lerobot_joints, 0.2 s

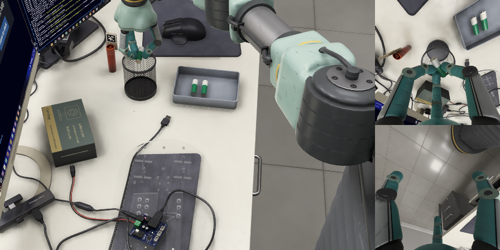R joints 90 40 -82 97 -131 122 105, 519 -216 1038, 0 0 -100, 0 100 0, 142, tips 0 -82 147, 71 41 147, -71 41 147. L joints 78 19 97 36 -57 -94 63, 547 577 862, 0 0 -100, 2 -100 0, 9, tips 0 17 146, 7 -7 143, -8 -7 143. Torso joints 405. Camera -431 359 1708, 67 6 -74, 12 -99 2
{"right_j1.pos": 90.2, "right_j2.pos": 40.4, "right_j3.pos": -81.5, "right_j4.pos": 97.2, "right_j5.pos": -131.0, "right_j6.pos": 122.0, "right_j7.pos": 104.9, "right_grip.pos": 100, "right_thumb_x.pos": 0.0, "right_thumb_y.pos": -81.8, "right_thumb_z.pos": 146.7, "right_index_x.pos": 70.7, "right_index_y.pos": 40.7, "right_index_z.pos": 146.7, "right_middle_x.pos": -70.7, "right_middle_y.pos": 40.7, "right_middle_z.pos": 146.7, "left_j1.pos": 78.1, "left_j2.pos": 19.4, "left_j3.pos": 97.2, "left_j4.pos": 35.8, "left_j5.pos": -57.4, "left_j6.pos": -94.4, "left_j7.pos": 63.0, "left_grip.pos": 7, "left_thumb_x.pos": 0.0, "left_thumb_y.pos": 17.2, "left_thumb_z.pos": 146.2, "left_index_x.pos": 7.5, "left_index_y.pos": -7.3, "left_index_z.pos": 143.3, "left_middle_x.pos": -7.6, "left_middle_y.pos": -7.2, "left_middle_z.pos": 143.2, "t1.pos": 405.2}

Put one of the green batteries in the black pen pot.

{"right_j1.pos": 90.2, "right_j2.pos": 40.4, "right_j3.pos": -81.5, "right_j4.pos": 97.2, "right_j5.pos": -131.0, "right_j6.pos": 122.0, "right_j7.pos": 104.9, "right_grip.pos": 100, "right_thumb_x.pos": 0.0, "right_thumb_y.pos": -81.8, "right_thumb_z.pos": 146.7, "right_index_x.pos": 70.7, "right_index_y.pos": 40.7, "right_index_z.pos": 146.8, "right_middle_x.pos": -70.7, "right_middle_y.pos": 40.7, "right_middle_z.pos": 146.8, "left_j1.pos": 78.1, "left_j2.pos": 19.2, "left_j3.pos": 97.2, "left_j4.pos": 36.4, "left_j5.pos": -57.2, "left_j6.pos": -94.2, "left_j7.pos": 62.5, "left_grip.pos": 0, "left_thumb_x.pos": 0.0, "left_thumb_y.pos": 9.3, "left_thumb_z.pos": 143.0, "left_index_x.pos": 4.4, "left_index_y.pos": -2.8, "left_index_z.pos": 140.9, "left_middle_x.pos": -4.4, "left_middle_y.pos": -3.0, "left_middle_z.pos": 141.0, "t1.pos": 405.3}
